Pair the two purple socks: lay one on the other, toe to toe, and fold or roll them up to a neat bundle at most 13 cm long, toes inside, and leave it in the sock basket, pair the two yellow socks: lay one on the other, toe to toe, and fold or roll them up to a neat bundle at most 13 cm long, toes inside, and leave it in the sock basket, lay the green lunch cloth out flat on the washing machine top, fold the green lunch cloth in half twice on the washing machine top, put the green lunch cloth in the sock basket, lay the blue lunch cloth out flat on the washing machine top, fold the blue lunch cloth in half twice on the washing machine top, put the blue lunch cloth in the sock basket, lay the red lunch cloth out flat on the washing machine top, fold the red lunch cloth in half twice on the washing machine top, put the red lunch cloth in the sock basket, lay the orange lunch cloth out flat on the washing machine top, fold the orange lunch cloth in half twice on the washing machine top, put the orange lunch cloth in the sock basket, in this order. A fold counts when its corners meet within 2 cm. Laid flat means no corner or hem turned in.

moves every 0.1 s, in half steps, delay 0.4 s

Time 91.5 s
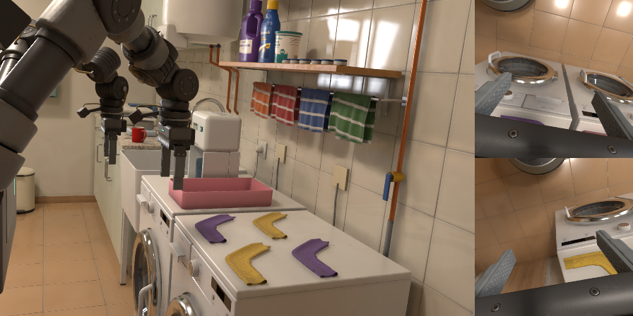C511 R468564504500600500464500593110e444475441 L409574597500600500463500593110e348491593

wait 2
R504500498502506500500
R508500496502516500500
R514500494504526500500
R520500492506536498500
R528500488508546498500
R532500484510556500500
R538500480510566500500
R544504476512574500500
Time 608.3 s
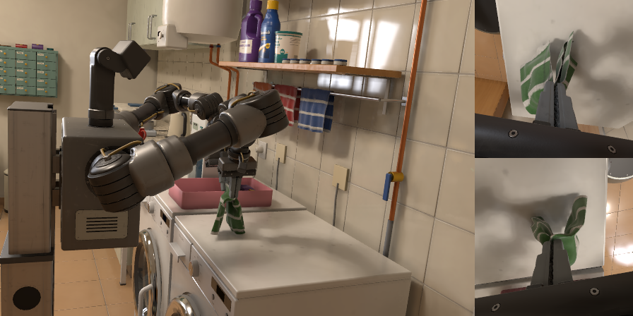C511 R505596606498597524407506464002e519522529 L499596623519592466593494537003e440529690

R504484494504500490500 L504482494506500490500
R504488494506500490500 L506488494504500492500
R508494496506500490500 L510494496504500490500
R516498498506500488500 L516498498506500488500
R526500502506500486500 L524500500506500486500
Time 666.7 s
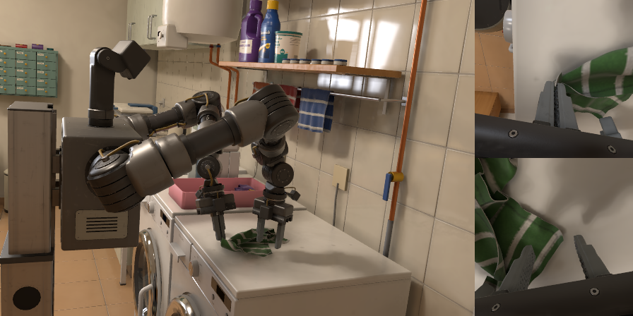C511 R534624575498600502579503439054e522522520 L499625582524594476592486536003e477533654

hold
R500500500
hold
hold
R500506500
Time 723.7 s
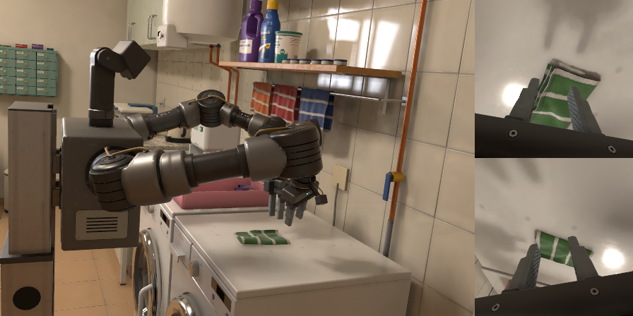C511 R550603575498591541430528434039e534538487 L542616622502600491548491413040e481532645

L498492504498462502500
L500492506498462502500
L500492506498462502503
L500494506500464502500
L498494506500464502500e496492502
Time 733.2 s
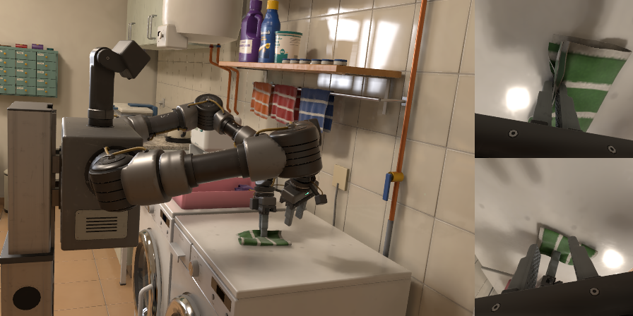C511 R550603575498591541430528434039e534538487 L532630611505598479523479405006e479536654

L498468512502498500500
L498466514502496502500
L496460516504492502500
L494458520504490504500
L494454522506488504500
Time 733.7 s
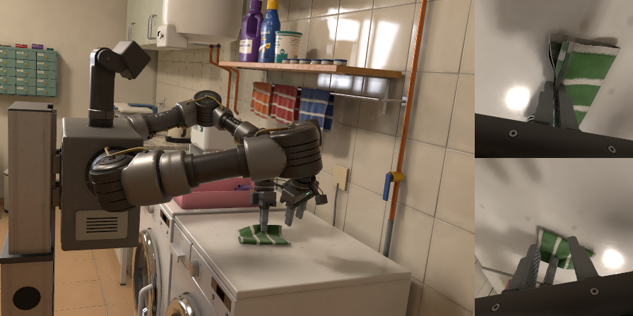C511 R550603575498591541430528434039e534538487 L532624613504598480523479405005e476532654

L494452524506486506500
L492452524506484504500
L490454528504482504500
L490456534502480502500
L488454540502476500500
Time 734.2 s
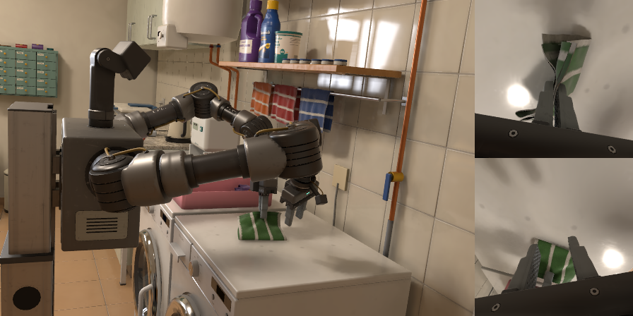C511 R550603575498591541430528434039e534538487 L531614618503599484532484407005e473525654

L484454546502472500500
L484452552502466498500
L482452558500464498500
L480456558500464500500e458474530
L482460556500466500500
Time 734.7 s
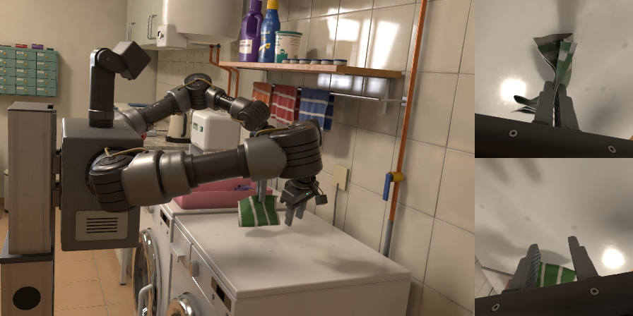C511 R550603575498591541430528434039e534538487 L528602627505599487550487414005e467518658

L484466548502470500500
L488474536502478500500
L494484522502486500500
L498492512502492500500
hold
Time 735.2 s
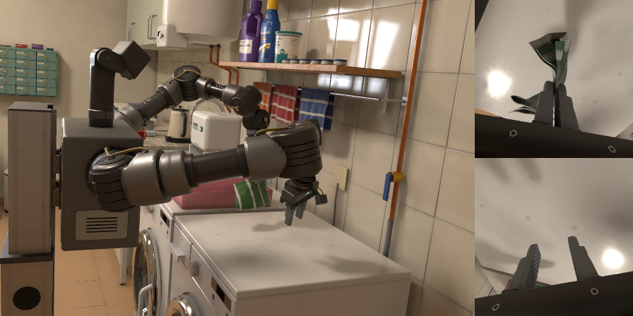C511 R550603575498591541430528434039e534538487 L524591641509599490573486433005e457512666

hold
hold
hold
hold
hold
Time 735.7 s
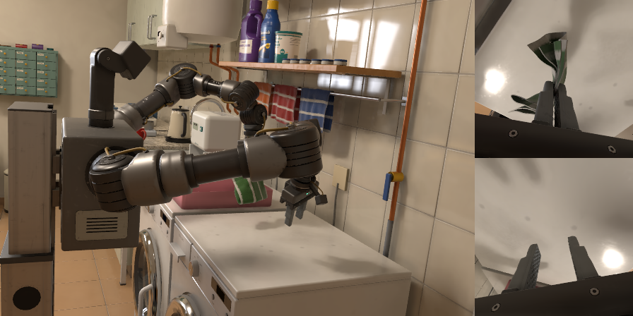C511 R550603575498591541430528434039e534538487 L523589644510599492578487438005e455511667

hold
hold
hold
hold
hold
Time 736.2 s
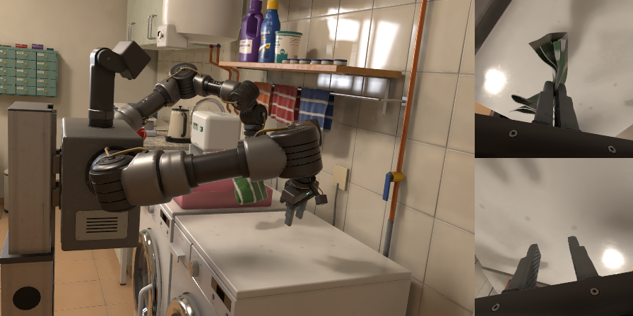C511 R550603575498591541430528434039e534538487 L523589644510599492577487438005e455511667

L494498510498496498500
L490494524498490498500
L482490544498482496500
L476488560498474496500
L469488572498468496500
L467486582498464494500
L465486588496462494500
L465488590496462494500e438506544
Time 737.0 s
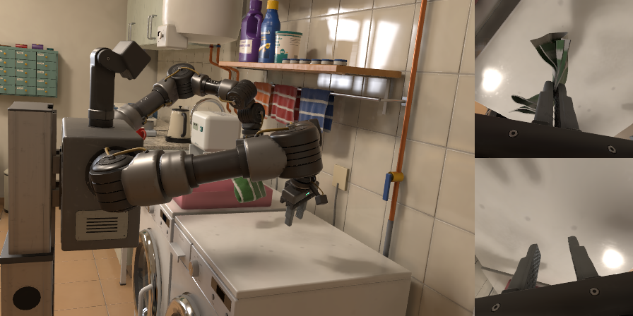C511 R550603575498591541430528434039e534538487 L521588650513599491582484445005e450512673

L467490584498464494500e442506536
L471492576500466492500e448508532
L475500568500470492500e452514530
L477506564500472492500
L477514564502474490500
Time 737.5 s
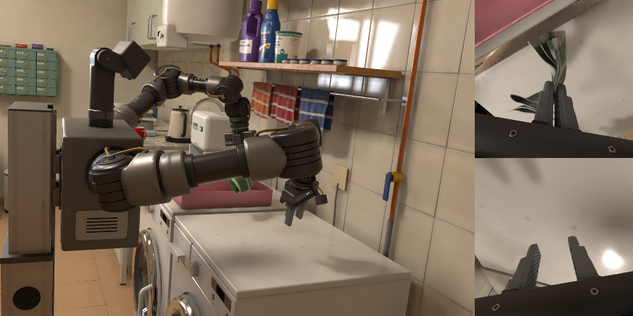C511 R550603575498591541430528434039e534538487 L512585672520598493594479474005e435514684

L475520568502472490500
L475526568502472488500
L475530568502472488500
L477532564502474486500
L478532562502474488500
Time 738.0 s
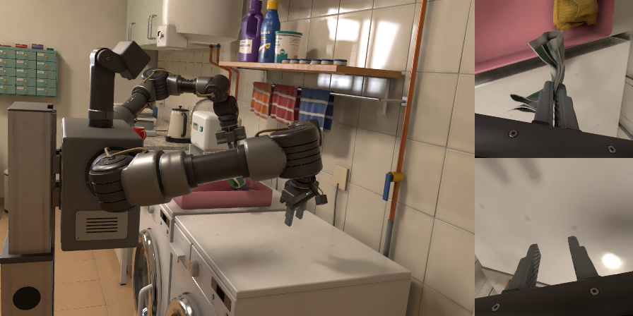C511 R550603575498591541430528434039e534538487 L506586689529596500596471499005e423519693

L480532556502476488500
L482530550504478488500
L484528544504482490500
L486522538502484492500
L490516526502488494500
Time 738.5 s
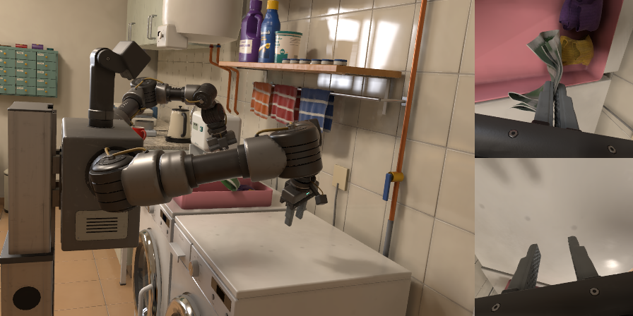C511 R550603575498591541430528434039e534538487 L500593704537592508591462519005e413528699

L494510516502492496500
L496506506
L498502502
hold
hold
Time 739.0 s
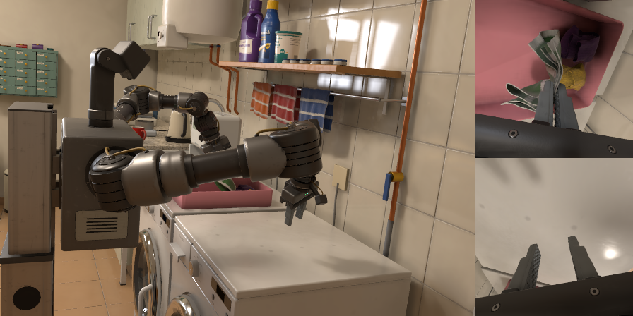C511 R550603575498591541430528434039e534538487 L496600715543589516583454532004e406535703

hold
hold
hold
hold
hold
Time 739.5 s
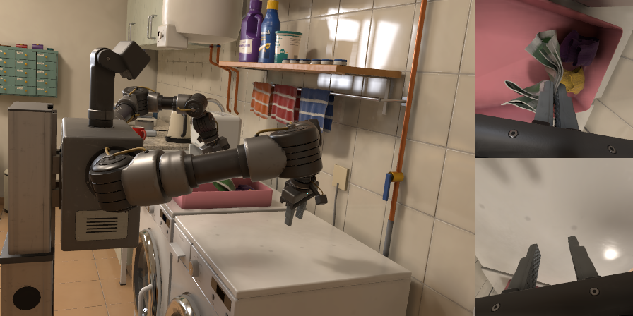C511 R550603575498591541430528434039e534538487 L496600716543589517582454533004e405536703

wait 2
L504502500
L510508500498500502500
L516516502498500506500
L520522502498500508500
L522526502496500510500
L522526502496500510500
L516524502496500512500
L510524500496500512500
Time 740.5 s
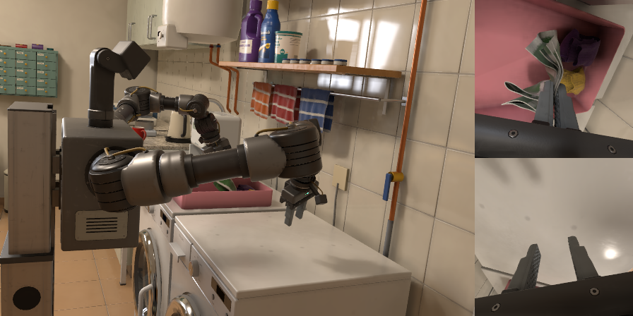C511 R550603575498591541430528434039e534538487 L498603716541590516584456533004e410535702

L502520498494500514500
L494518498494500516500
L486514498492500518500
L484514498492500520500
L482512500492500520500
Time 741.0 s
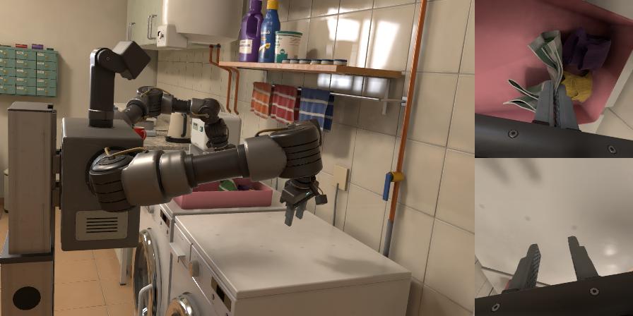C511 R550603575498591541430528434039e534538487 L503609716531594513588466534004e421535700

L482514500494500518500
L480514498494500518500
L480514498494500516500
L480514498494500516500
L476516498494500514500
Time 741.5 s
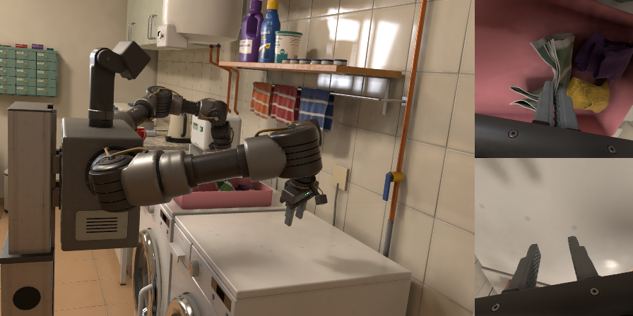C511 R550603575498591541430528434039e534538487 L500612716517598507591481536004e429534697

L476516498494500514500
L476514500494500514500
L478512498496500512500
L480510498498500510500
L484508498498500508500
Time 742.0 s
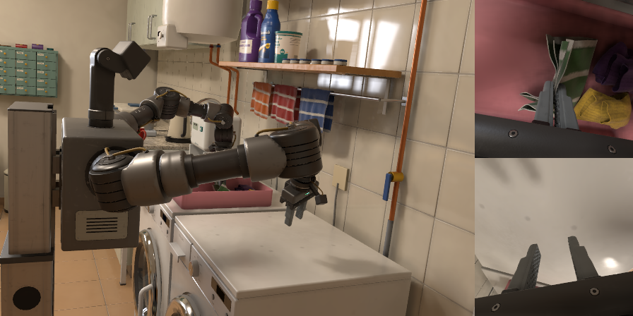C511 R550603575498591541430528434039e534538487 L494617716502600501593497536004e436535695

L490504500
L496502500498500502500
hold
hold
hold
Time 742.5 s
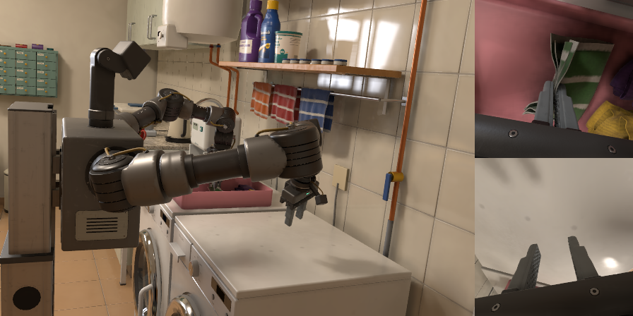C511 R550603575498591541430528434039e534538487 L489619715493600498593507536004e438536694

L498502498502500498500
L498506498504500494500
L496508498506500488500
L496510496506500482500
L494512496508500478500
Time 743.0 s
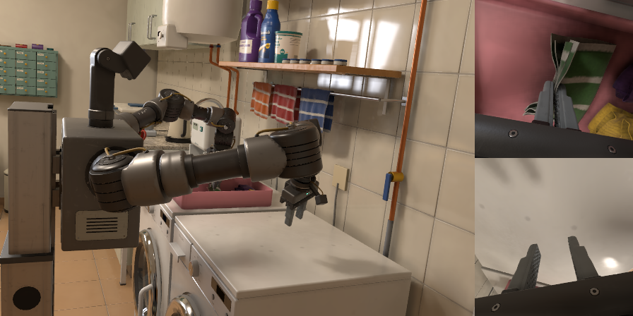C511 R550603575498591541430528434039e534538487 L489620715493600497593507536004e439536693

L494514496508500476500
L496514496508500476500
L496514496508500476500
L496512496510500476500e434536523
L496510496510500476500
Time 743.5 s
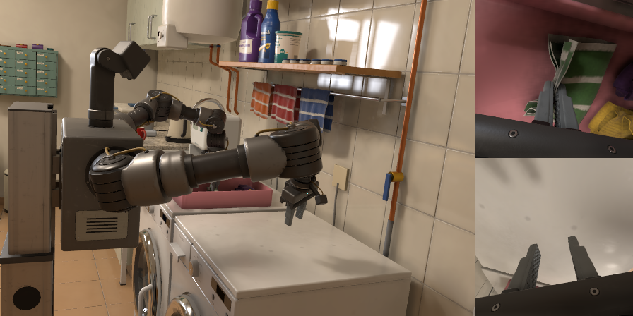C511 R550603575498591541430528434039e534538487 L488623715509600504593491536004e424539700

L496510498510500476500
L498510496510500474500
L498508496508500474500
L498506496508500476500
L498504498506500482500
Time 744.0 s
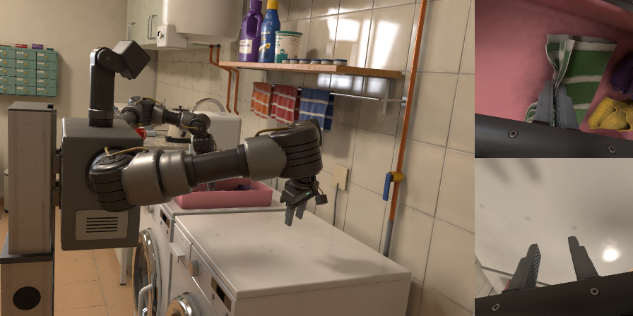C511 R550603575498591541430528434039e534538487 L487626714527596511589471535004e410545705

L498504498506500488500
L500502500
L500500500500500498500
hold
L500500500
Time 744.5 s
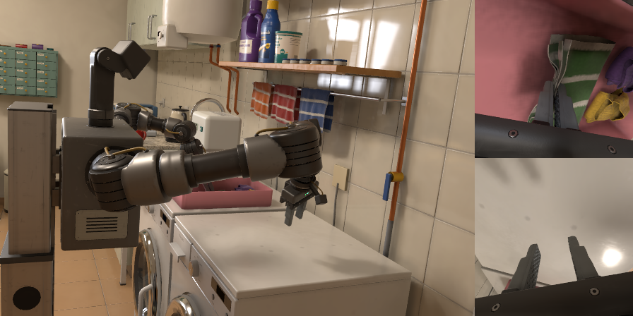C511 R550603575498591541430528434039e534538487 L486627713545587518581451532004e396553707

hold
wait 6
L500500500500500502500
L498502500498500504509
L496502498496500508500
L494502496496500512516
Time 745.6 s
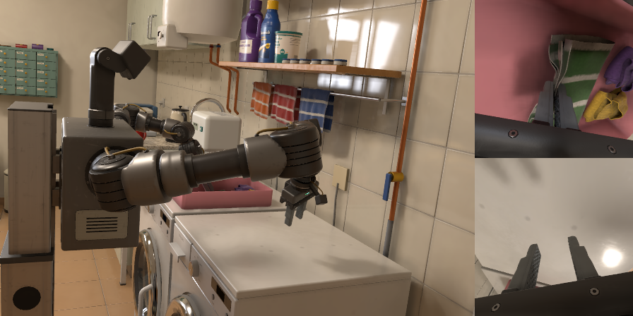C511 R550603575498591541430528434039e534538487 L486627713546587518581451532004e395553707

L494502496494500516500
L494502498494500518507
L494500498494500518500
L490502496492500518508
L490500496490500522500e538492496
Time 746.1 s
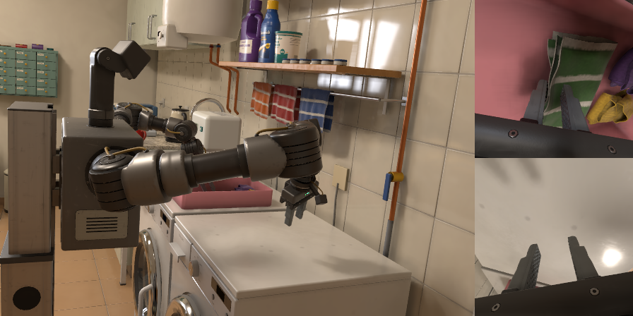C511 R550603575498591541430528434039e534538487 L485628713540590516584457533020e397552707

L488502494490500524507e544490494
L490500494492500522500
L490498496492500520508
L492498496494500516500
L494498498496500512500
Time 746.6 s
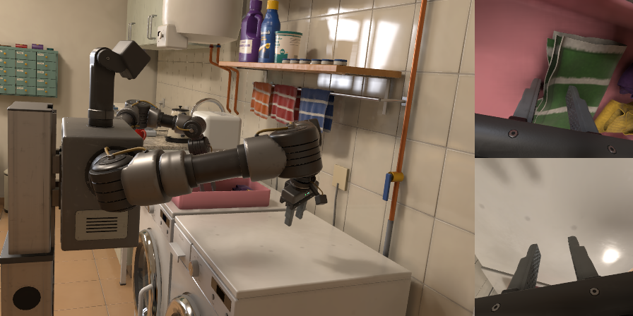C511 R550603575498591541430528434039e534538487 L483628712522597508590477536042e408548705

hold
hold
hold
L500496498
L500490498
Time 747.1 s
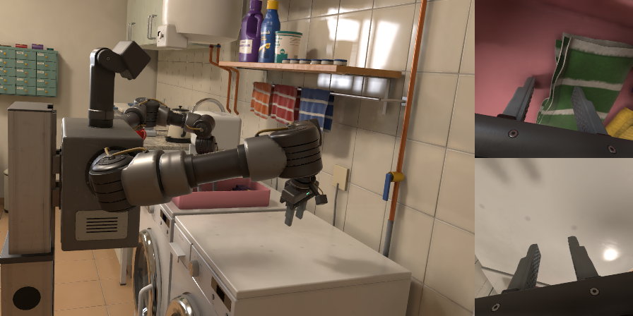C511 R550603575498591541430528434039e534538487 L481628711510599504593490536050e416546704

L500482500
L500476500
L500472500
L500472500e502476494
L498468500e500466492
L498462500e496472494
